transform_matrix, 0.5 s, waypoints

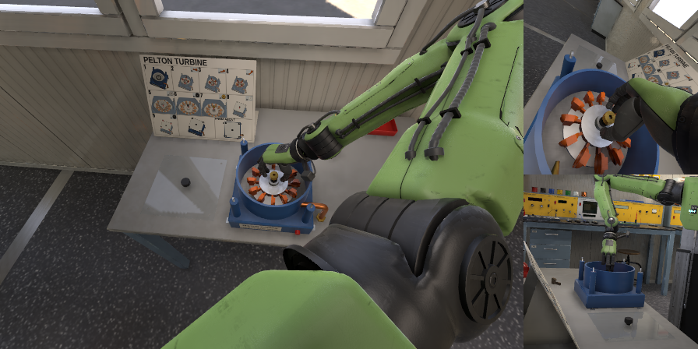R 372 -294 136, 0 0 -100, 90 44 0, 39, tips 15 20 124, 24 74 125, 6 74 125, -10 40 66. Base. Head -37 57. Camera 105 -43 707, 43 -33 -84, -61 -80 0
matrix: -0.445 0.896 -0.002 0.372 0.896 0.445 -0.001 -0.294 0.000 -0.002 -1.000 0.136; gripper: 0.039; thumb: 0.015 0.020 0.124; index: 0.024 0.074 0.125; middle: 0.006 0.074 0.125; ring: -0.010 0.040 0.066
base: 0.000 0.000 0.000
head: -0.651 1.000

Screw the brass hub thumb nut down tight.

matrix: -0.725 0.688 -0.001 0.374 0.688 0.725 0.012 -0.294 0.009 0.008 -1.000 0.134; gripper: 0.040; middle: 0.006 0.075 0.125; ring: -0.010 0.040 0.065
